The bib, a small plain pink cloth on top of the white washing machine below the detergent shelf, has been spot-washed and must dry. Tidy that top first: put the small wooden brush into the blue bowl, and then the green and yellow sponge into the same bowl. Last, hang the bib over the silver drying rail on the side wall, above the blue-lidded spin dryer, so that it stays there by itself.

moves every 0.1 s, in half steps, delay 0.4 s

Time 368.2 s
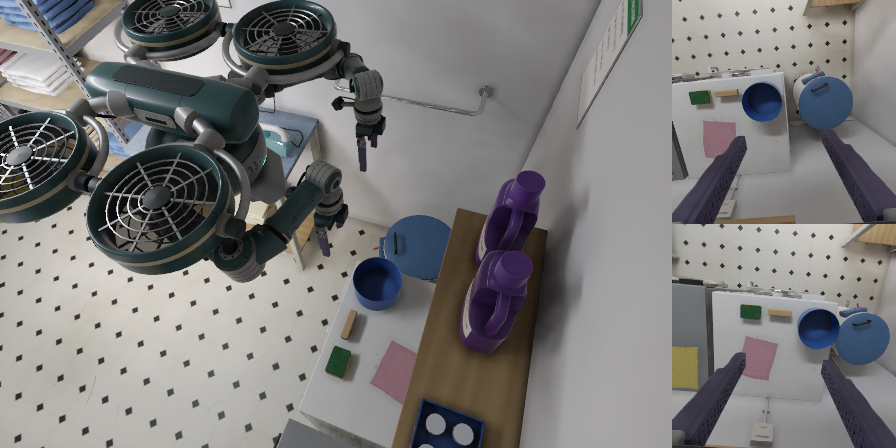C557 R484713376500600500536500593080e445662338 L508708437500600500537500593080e489666485

hold
R500502500 L500502500
R500506500e500506500 L500506500e500506500
R500514500e500514500 L500514500e500514500
R500522500e500522500 L500522500e500522500
R500528500e500528500 L500528500e500528500
R500534500e500534500 L500534500e500534500
R500540500e500540500 L500540500e500540500
R500546500e500546500 L500546500e500544500
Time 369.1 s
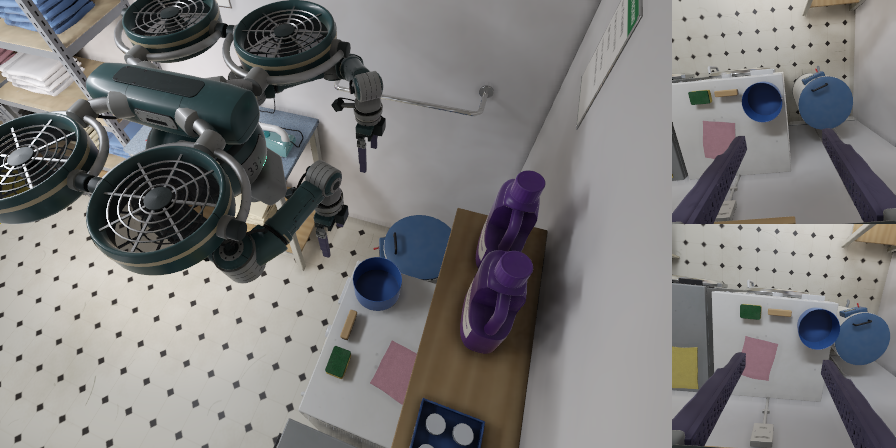C557 R484715376500600500536500593080e445663338 L508709437500600500536500593080e488667485

R500554500e500550500 L500552500e500550502
R500558500e500554500 L500556500e500552502
R500554500e500552500 L500554500e500552500
R500552500e500550500 L500552500e500552500
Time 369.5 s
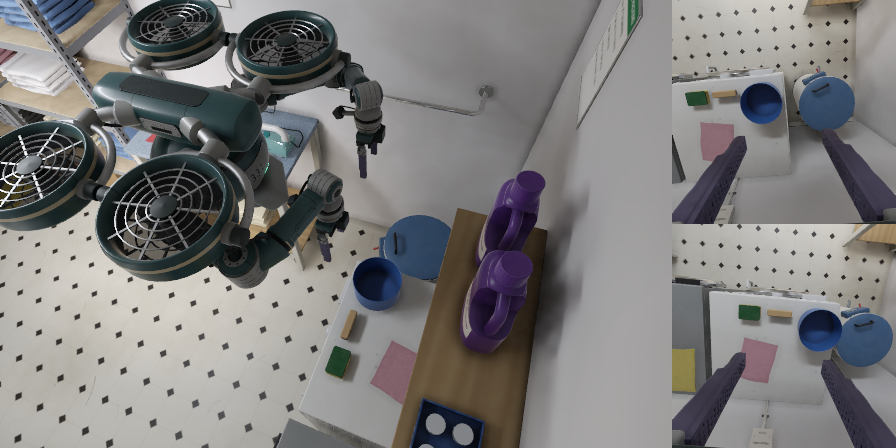C557 R484721376500600500536500593080e445669338 L508716437500600500536500593080e488673485

R500548500e500548500 L500548500e500550500
R500546500e500548500 L500546500e500548500
R500548500e500548500 L500548500e500546500
R500550500e500548500 L500550500e500548500
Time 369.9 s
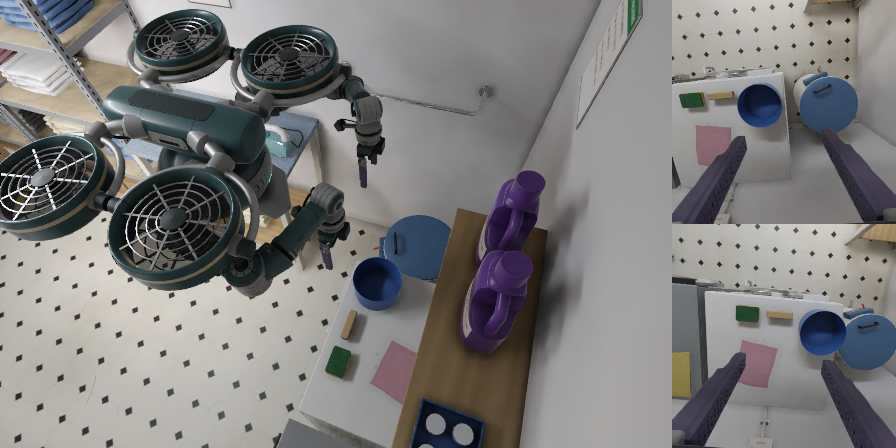C557 R484732376500600500536500593080e445680338 L509727437500600500536500593080e488683486

R500550500e500550500 L500550500e500550500
R500548500e500548500 L500548500e500550500
R500546500e500548500 L500546500e500548500
R500546500e500546500 L500548500e500546500
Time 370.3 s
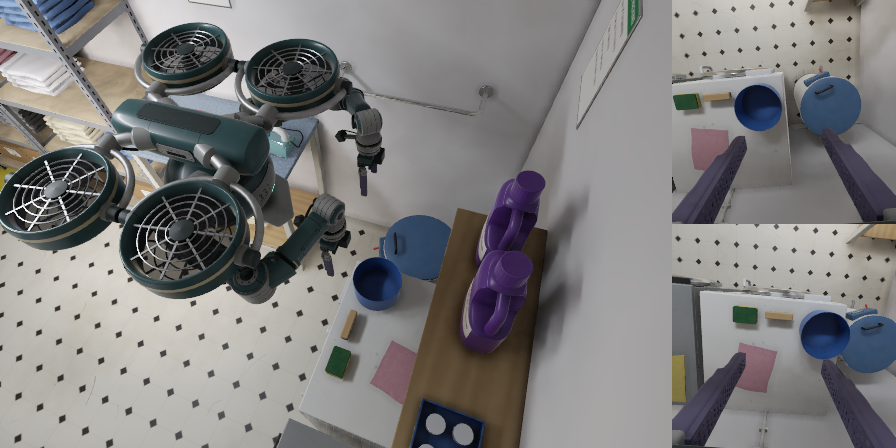C557 R484742376500600500536500593080e445689338 L509736437500600500536500593080e488693486

R500546500e500546500 L500546500e500546500
R500544500e500546500 L500544500e500546500
R500546500e500546500 L500546500e500546500
R500546500e500546500 L500548500e500546500
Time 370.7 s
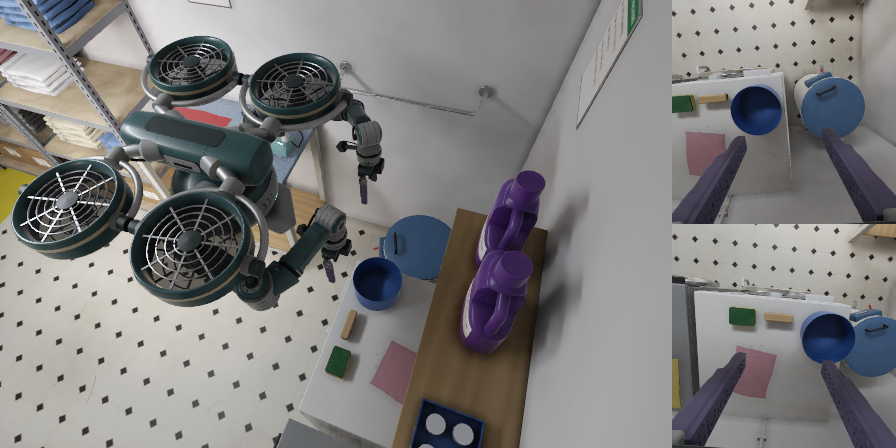C557 R484752376500600500536500593080e445699338 L509746437500600500536500593080e488703486

R500546500e500544500 L500546500e500544500
R500542500e500544500 L500542500e500544500
R500542500e500544500 L500542500e500544500
R500542500e500544500 L500542500e500544500
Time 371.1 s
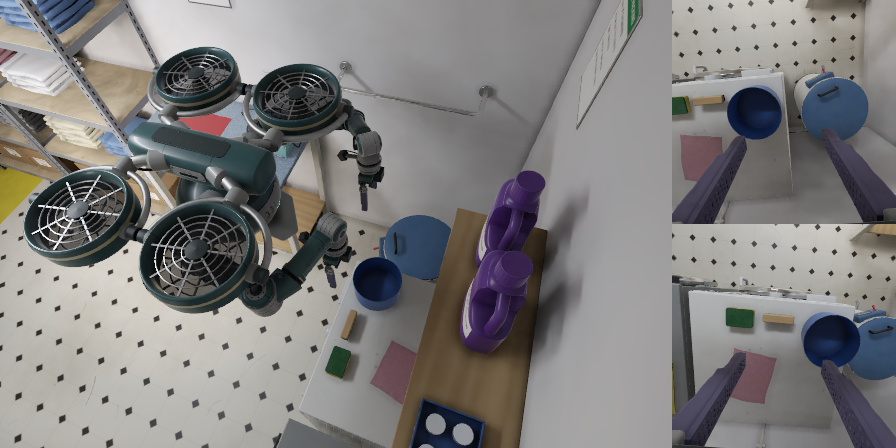C557 R484761376500600500536500593080e445708338 L509755437500600500536500593080e488712486

R500542500e500542500 L500542500e500542500
R500542500e500542500 L500542500e500542500
R500542500e500542500 L500542500e500542500
R500542500e500542500 L500542500e500542500
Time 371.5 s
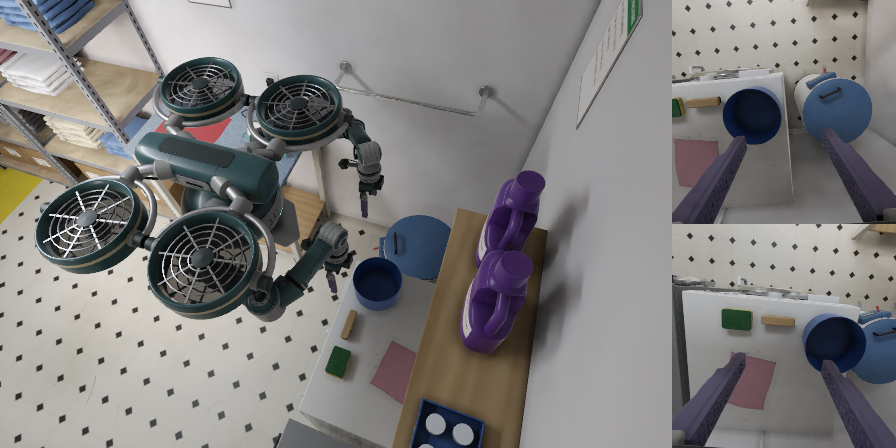C557 R484770376500600500536500593080e445717338 L509764437500600500536500593080e488721486

R500542500e500540500 L500542500e500542500
R500544500e500542500 L500544500e500542500
R500542500e500542500 L500542500e500542500
R500542500e500542500 L500542500e500542500
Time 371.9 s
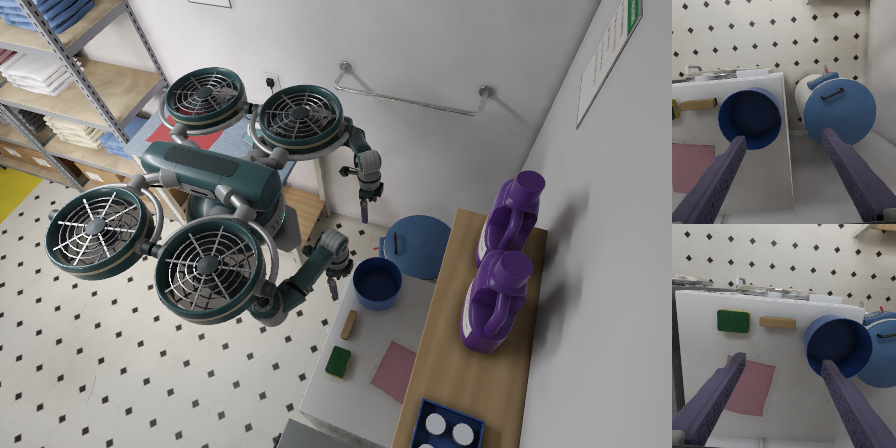C557 R484778376500600500536500593080e445726338 L509773437500600500536500593080e488730486

R500542500e500542500 L500542500e500542500
R500542500e500544500 L500542500e500542500
R500542500e500542500 L500540500e500542500
R500542500e500542500 L500542500e500542500
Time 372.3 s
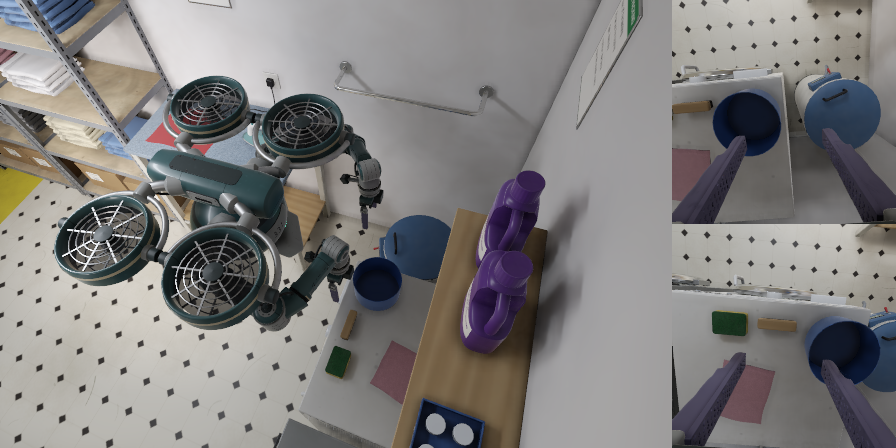C557 R484787376500600500536500593080e445734338 L509781437500600500536500593080e488738486

R500540500e500540500 L498540500e500540500
R500538500e500540500 L500540500e500540500
R500540500e500540500 L500540500e500540500
R500540500e500540500 L500540500e500540500
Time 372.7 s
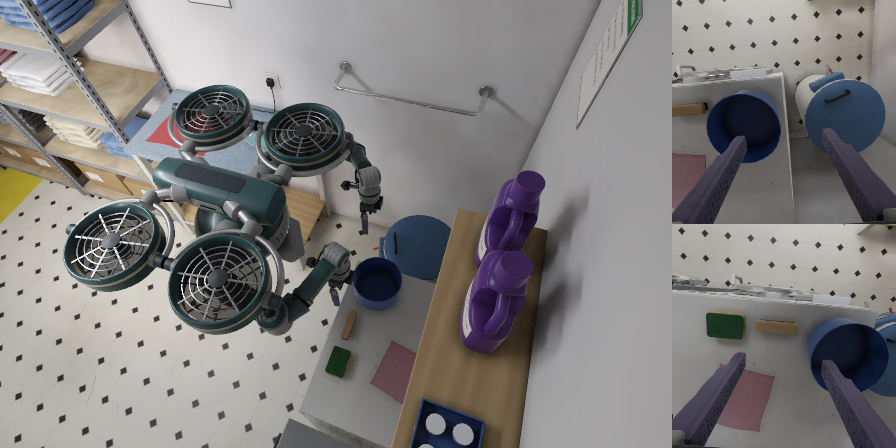C557 R484795376500600500536500593080e445743338 L509790437500600500536500593080e488746486

R500540500e500540500 L500540500e500540500
R500538500e500538500 L500538500e500538500
R500534500e500536500 L500534500e500536500
R500528500e500532500 L500528500e502532498
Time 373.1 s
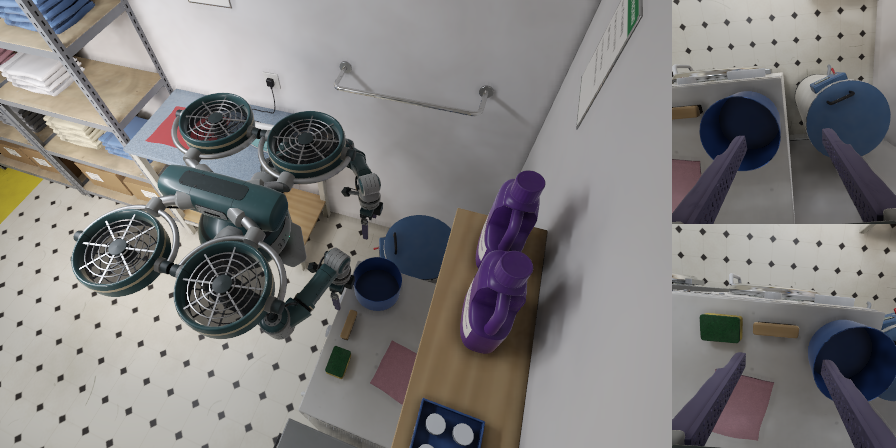C557 R484803376500600500536500593080e445751338 L509798437500600500536500593080e488754486

R500520500e500524500 L500520500e502526500
R500512500e500514500 L500512500e502516498
R500504500
hold
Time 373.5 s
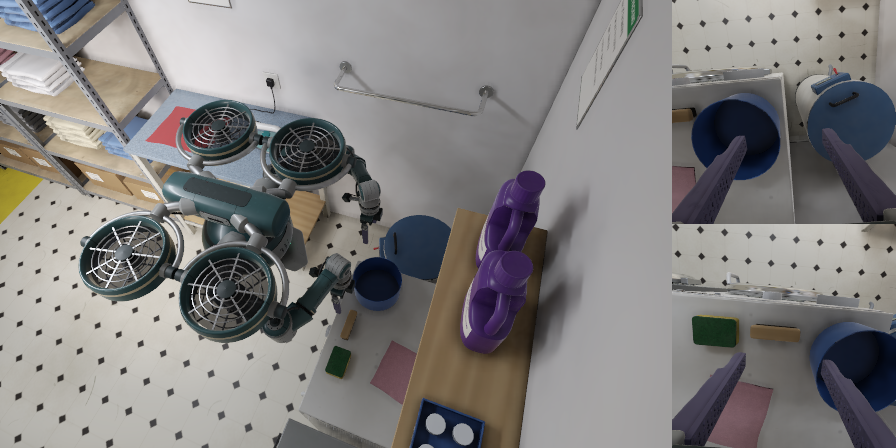C557 R484811376500600500536500593080e445758338 L508805437500600500536500593080e488762486

hold
hold
R500504500 L500502500
R500512500e500514500 L500512500e500512500
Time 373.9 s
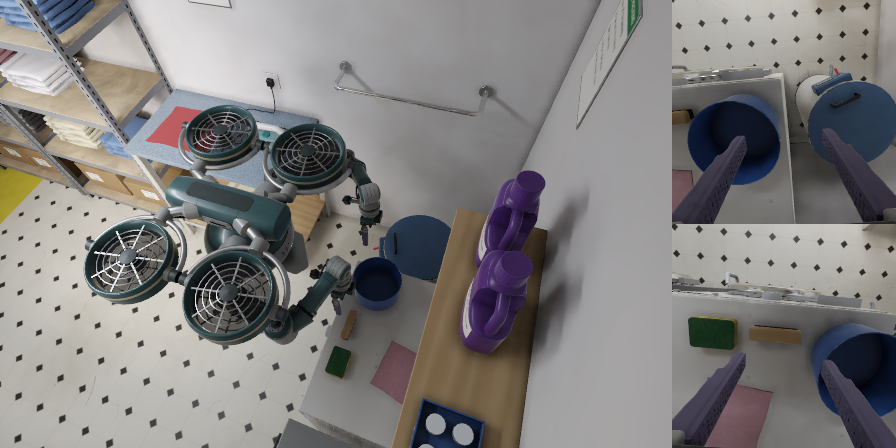C557 R484813376500600500536500593080e445762338 L508808437500600500536500593080e489766485

R500528500e500530500 L500530500e500528500
R500546500e500544500 L500546500e500544502
R500556500e500552500 L500556500e500552502
R500558500e500554500 L500558500e500554502
R500556500e500554500 L500556500e500554502
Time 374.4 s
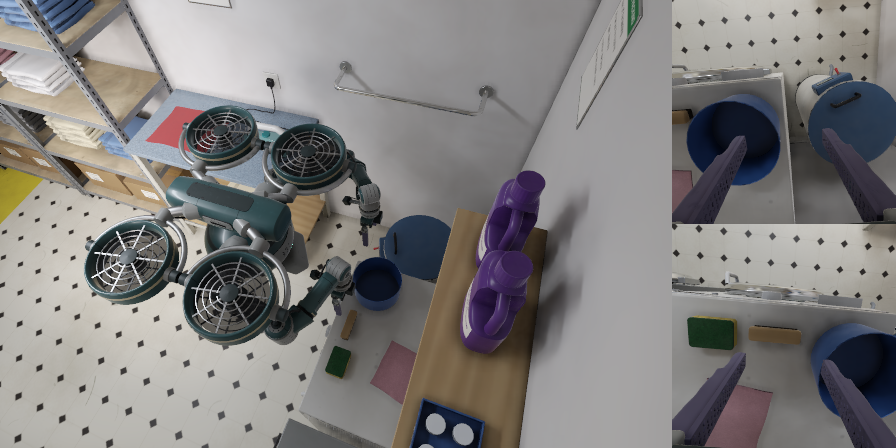C557 R484815376500600500536500593080e445762338 L509809437500600500536500593080e489766485

R500552500e500550500 L500550500e500550500
R500542500e500544500 L500540500e500546498
R500524500e500530500 L500524500e502532500
hold
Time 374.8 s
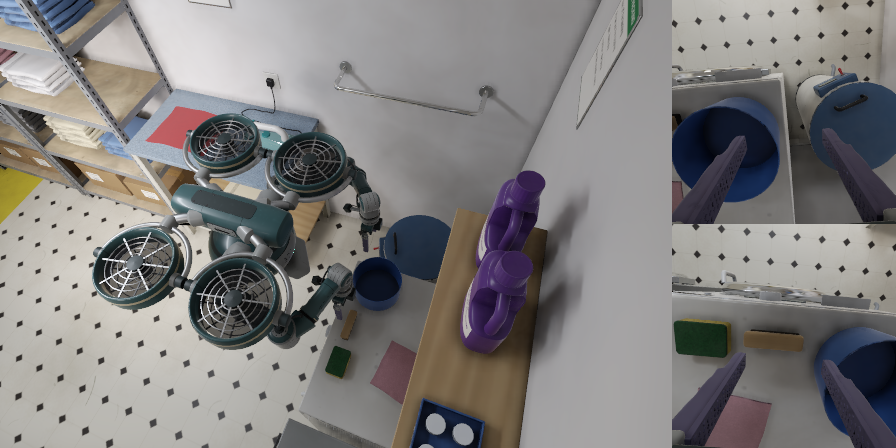C557 R484826376500600500536500593080e445772338 L509820437500600500536500593080e488776486

L500502500
R500500500
hold
hold
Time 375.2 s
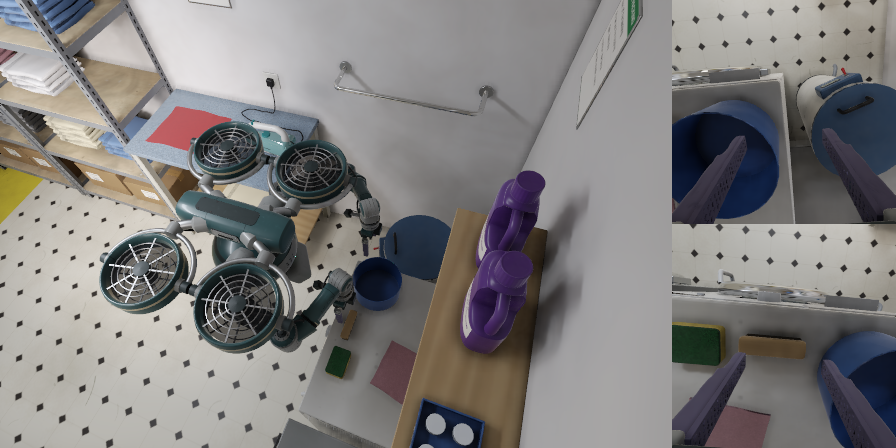C557 R484833376500600500536500593080e445781338 L508827437500600500536500593080e489785485

E498498
E481484
E452459
E419432
E398414
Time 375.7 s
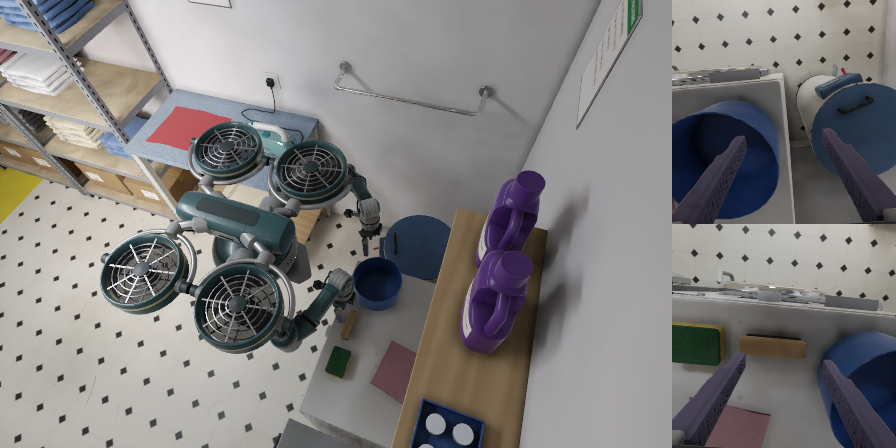C557 R484833376500600500536500593080e445781338 L508827437500600500536500593080e489785485

E397413
E416429
hold
hold
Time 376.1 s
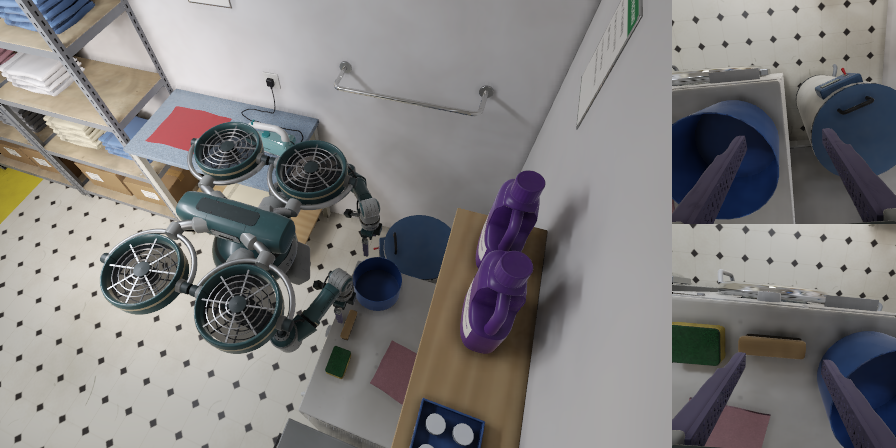C557 R484833376500600500536500593080e445781338 L508827437500600500536500593080e489785485

hold
hold
hold
hold
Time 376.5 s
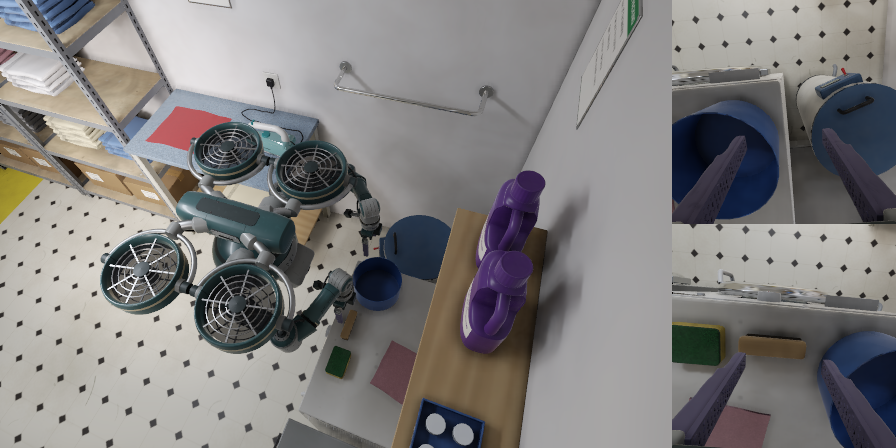C557 R484833376500600500536500593080e445781338 L509827437500600500536500593080e489785485

hold
R498502488503510501500 L493500483499490503482
R492504475503522501500e494502490 L487502466499478503500e507486480
R490506463503532501500 L482502449497470503500e508474471
R488506459505536502500 L480502443498464505500e508476467
R487506456507538502500 L478500438498460505500
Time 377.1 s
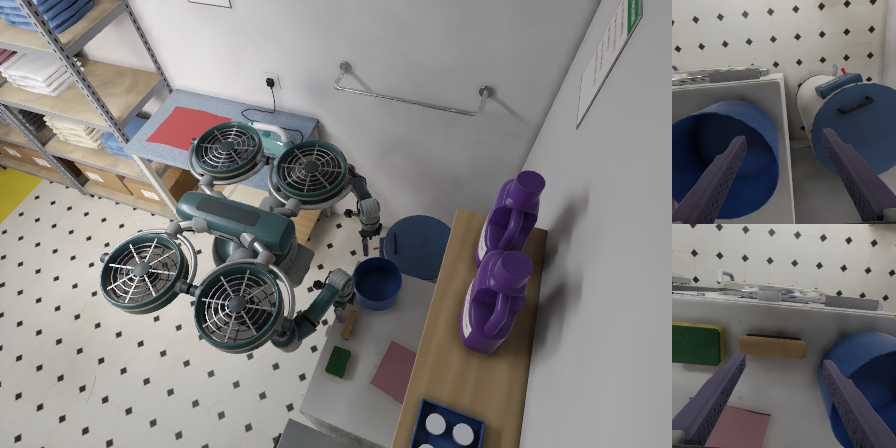C557 R484833376500600500536500593080e445781338 L509827437500600500536500593080e489785485

R486506454505540502500 L477502436498460505500
R487508456505540502500 L477502436496460506500
R489508455506540504500 L477502436496460506500
R489508455505540502500 L477502436496460506500
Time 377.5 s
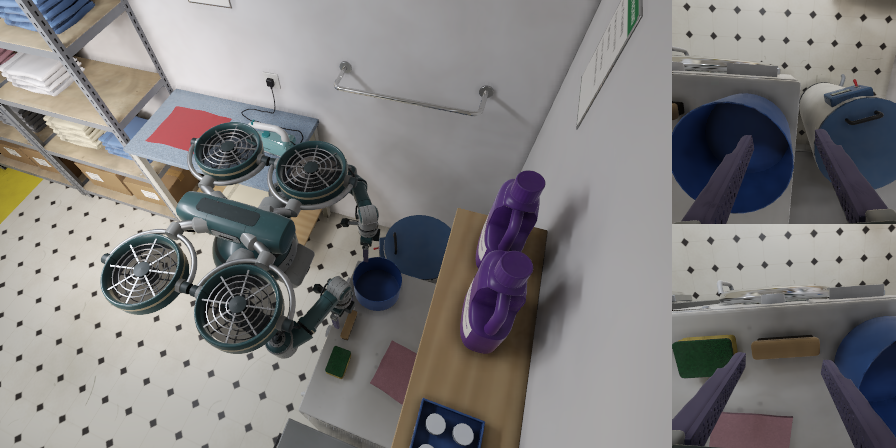C557 R482834370499600502553498585080e441782333 L505827428498600499518502598062e490781480

R488506453505540502500 L477502436498460505500
R487506456505540502500 L478502438498460505500
R489506455505540502500 L479500435498460505500
R489508455505540502500 L479502435496460506500
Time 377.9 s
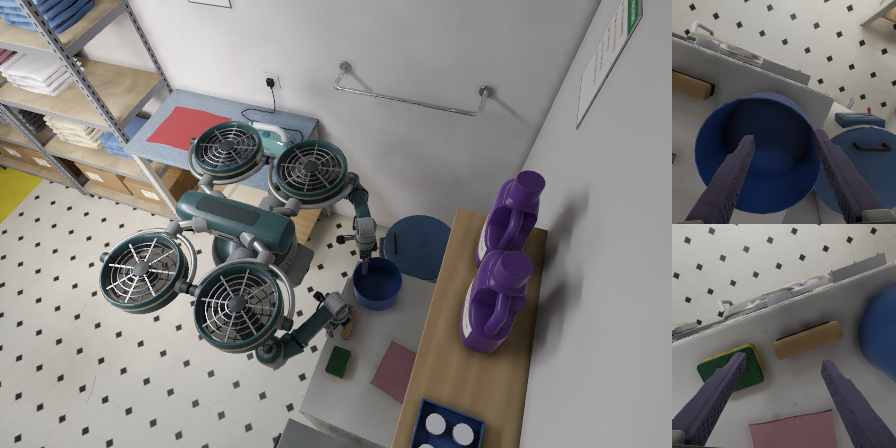C557 R480835360499600508577496564080e433783325 L500828414494600496487503599062e492781468

R488508453505540502500 L479502435496460506500
R489506455505540502500 L480504437496460506500
R489506455505540502500 L479506435498460505500
R489506455505540502500 L480514437497460503500
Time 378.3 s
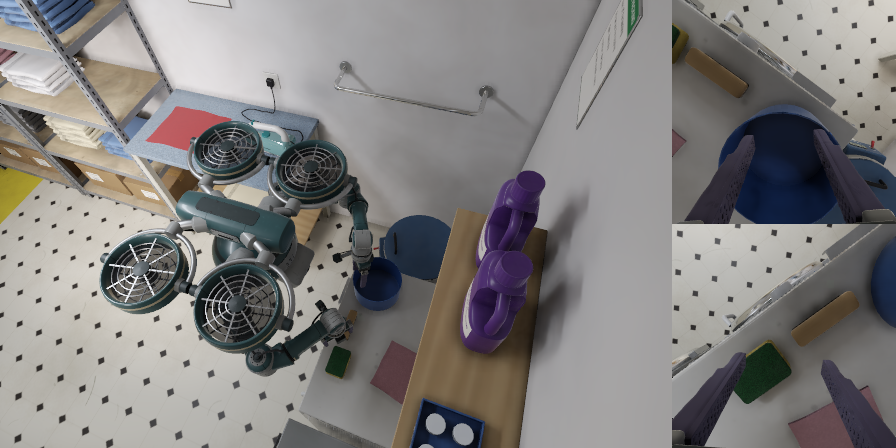C557 R478836352500599511590495543080e428784322 L497828403492599493463504593062e492781460

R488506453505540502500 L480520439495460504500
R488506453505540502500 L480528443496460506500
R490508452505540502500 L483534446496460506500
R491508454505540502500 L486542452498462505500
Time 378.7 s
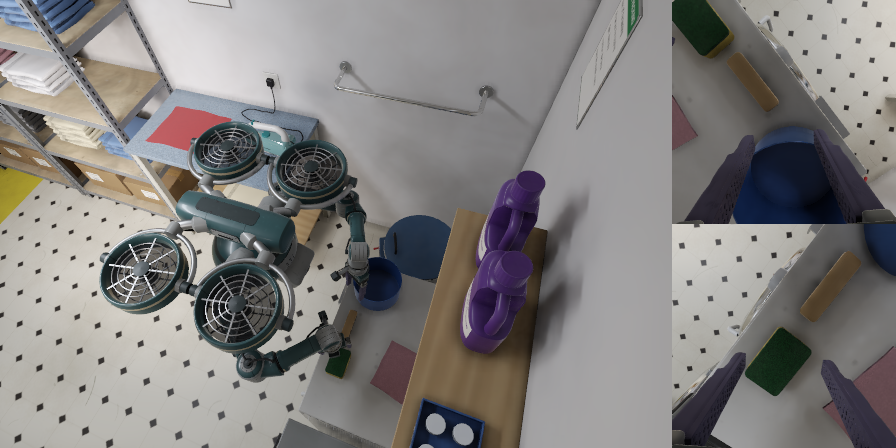C557 R475838343502599515599496517080e421785318 L492829390491599489439503579062e490781450

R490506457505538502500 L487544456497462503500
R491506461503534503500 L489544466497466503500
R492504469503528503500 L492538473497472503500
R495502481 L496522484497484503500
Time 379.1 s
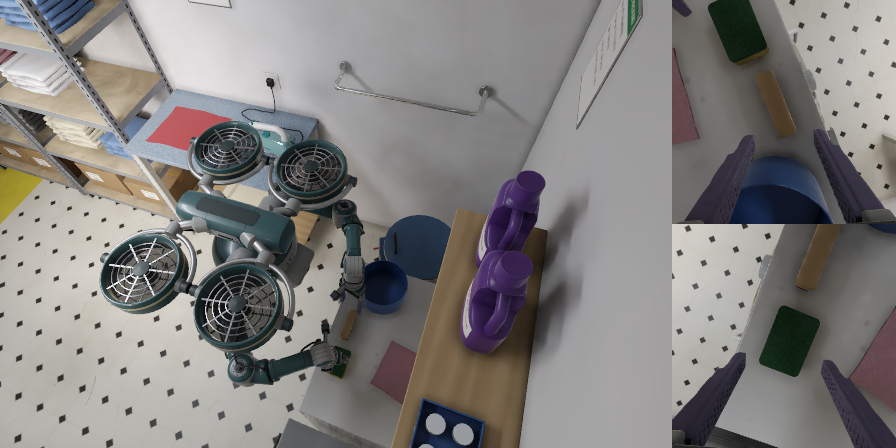C557 R473839333505598518599497489080e415786316 L489834378491598485419502559062e487783442

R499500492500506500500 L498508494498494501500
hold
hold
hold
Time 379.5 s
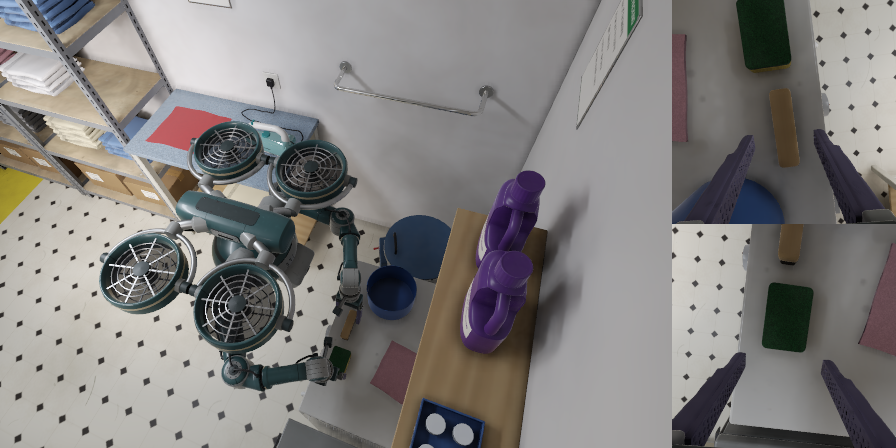C557 R471840326507598519594500465080e412786315 L486843371492598481408500539062e485788437

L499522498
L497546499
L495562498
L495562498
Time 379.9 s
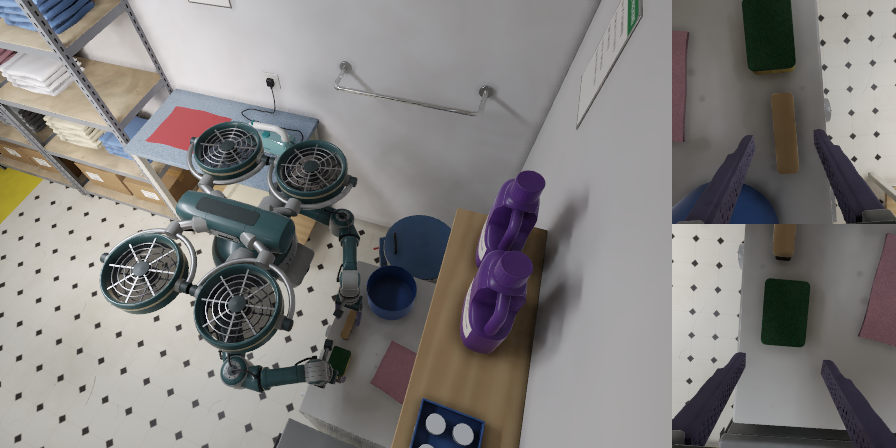C557 R471840325508598519593500463080e411786315 L486844370492598480407500536062e485788437

L497554497
L497542499
L497524499
hold
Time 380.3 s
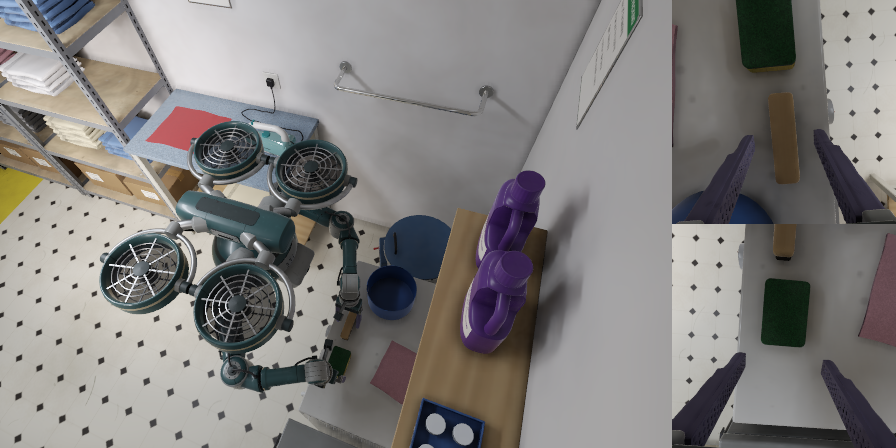C557 R471840325508598519593500463080e411786315 L486851370492598481407500536062e484792437

hold
hold
L500500500500498500496
hold
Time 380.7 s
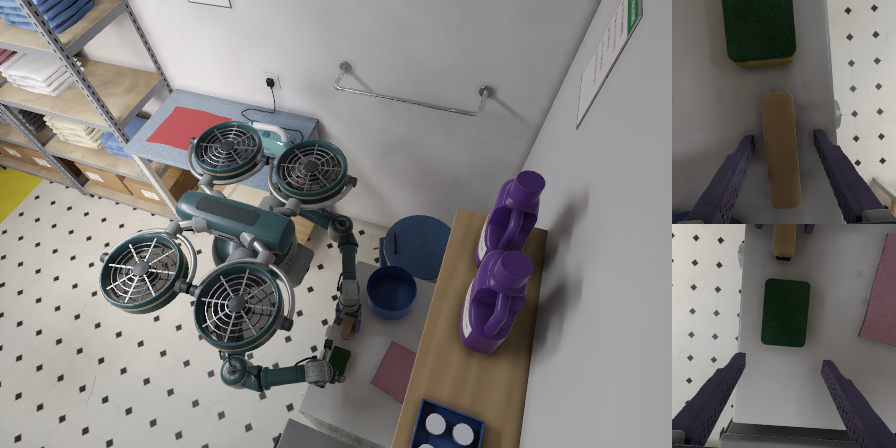C557 R471840325508598519593500463080e411786315 L485860370492598480407500536062e483797436

hold
hold
hold
L500498500500500500496
hold
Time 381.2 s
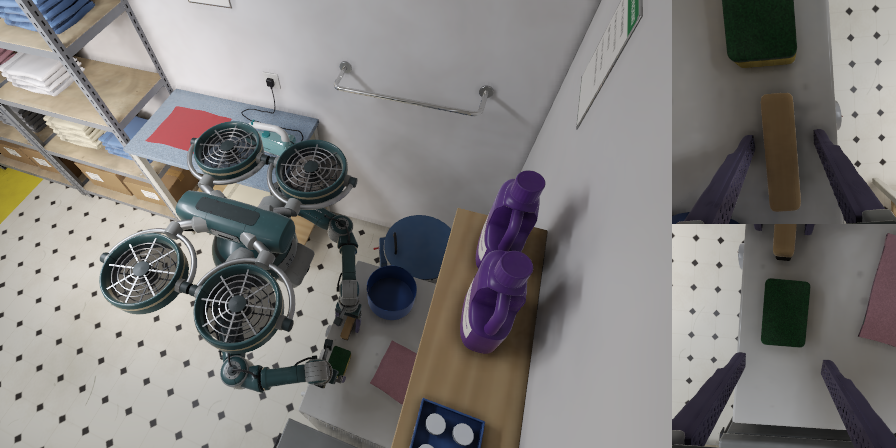C557 R471840325508598519593500463080e411786315 L485860369492598480407500536062e483797436

L500500500500500500496
hold
L500500500500500500496
hold
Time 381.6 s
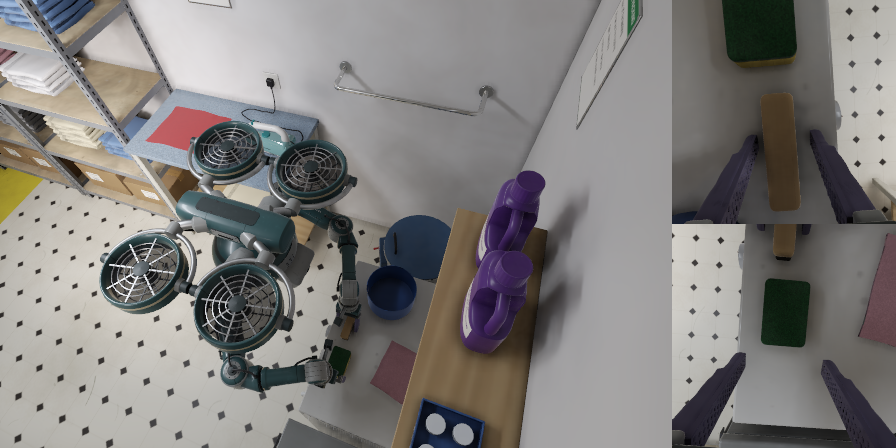C557 R471840325508598519593500463080e411786315 L485860369492598480407500536054e483797436

L500500500500500500496
hold
L500500500500500500496
hold
